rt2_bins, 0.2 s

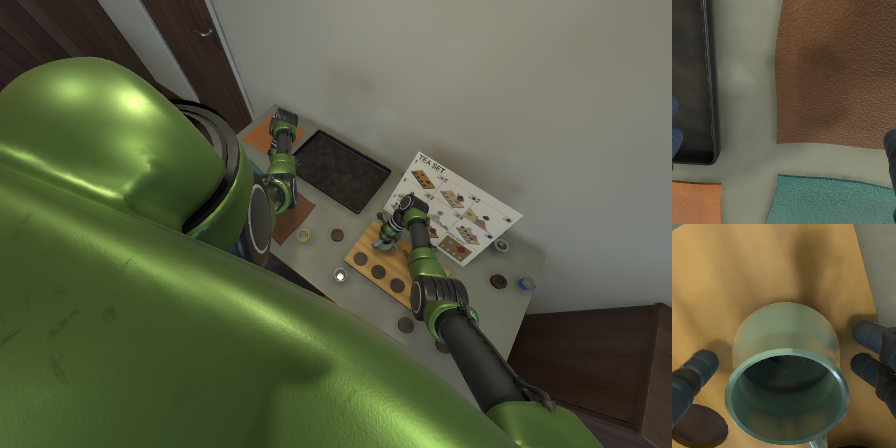R 473 81 55, 0 0 -100, 95 -32 0, 86, tips 0 -52 145, 12 51 147, -12 51 147. L 443 595 141, 0 0 -100, -100 0 0, 126, tips 0 75 145, 12 -74 147, -12 -74 147. Base. Head 37 65. Camera 83 40 967, 33 25 -91, 61 -80 0

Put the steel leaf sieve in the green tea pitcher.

0 128 128 132 128 128 128 77 128 127 128 128 129 128 128 129 128 128 128 128 128 128 128 0 128 128 128 128 128 128 128 128 128 128 128 128 128 128
